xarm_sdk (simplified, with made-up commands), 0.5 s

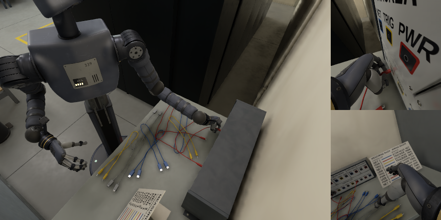R 312 -115 243, 22 86 -46, 97 -14 20, 96, tips 15 -12 123, 21 106 124, 4 106 125, -13 107 122, -28 104 102. L 386 613 48, 42 24 -87, 49 -87 0, 0, tips 12 -37 105, 18 -57 109, 7 -45 62, -10 -43 55, -22 -42 51. Base. Camera 777 26 979, -56 30 -77, 44 90 3
right.set_servo_cartesian([312.3, -115.3, 242.7, 156.5, -59.9, 102.5])
right.set_gripper_position(850)
right.move_thumb(15.0, -12.1, 123.0)
right.move_index(21.1, 105.7, 124.2)
right.move_middle(4.0, 106.4, 125.3)
right.move_ring(-12.5, 106.8, 121.6)
right.move_little(-28.2, 104.4, 102.2)
left.set_servo_cartesian([386.1, 613.3, 48.5, -179.8, -29.3, 29.5])
left.set_gripper_position(0)
left.move_thumb(12.5, -37.5, 104.6)
left.move_index(18.3, -57.2, 108.8)
left.move_middle(6.5, -45.4, 62.2)
left.move_ring(-9.7, -43.4, 55.5)
left.move_little(-21.9, -41.9, 50.6)
base.move(0.0, 0.0, 0.0)

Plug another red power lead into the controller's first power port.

right.set_servo_cartesian([314.6, -115.1, 241.5, 156.8, -60.0, 102.2])
right.move_thumb(14.9, -12.0, 123.1)
right.move_index(21.1, 105.6, 124.3)
right.move_middle(3.9, 106.3, 125.3)
right.move_ring(-12.6, 106.7, 121.6)
right.move_little(-28.2, 104.3, 102.2)
left.set_servo_cartesian([357.6, 599.1, 44.5, -179.9, -29.0, 29.4])
left.move_thumb(20.8, -58.5, 90.5)
left.move_index(24.0, -34.7, 91.4)
left.move_middle(6.6, -44.6, 62.9)
left.move_ring(-9.8, -43.6, 55.3)
left.move_little(-21.6, -41.9, 50.6)
base.move(0.4, 0.0, -0.1)
